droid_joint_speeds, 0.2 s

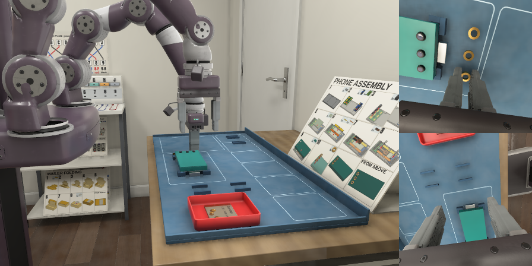R joints -5 8 25 103 0 44 -84, 413 -161 162, 1 0 -100, -100 1 -1, 70. L joints -10 28 33 90 0 30 10, 447 117 29, 0 0 -100, 1 100 0, 15. Torso joints 660. Base. Camera 274 -927 324, 18 96 -22, 98 -18 -1

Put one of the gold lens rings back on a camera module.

[0.00, 0.00, 0.00, 0.00, 0.00, 0.00, 0.00, 0.25, 0.00, -0.15, -0.07, 0.06, 0.00, 0.16, 0.00, 0.90, 0.000, 0.000, 0.000, 0.00]
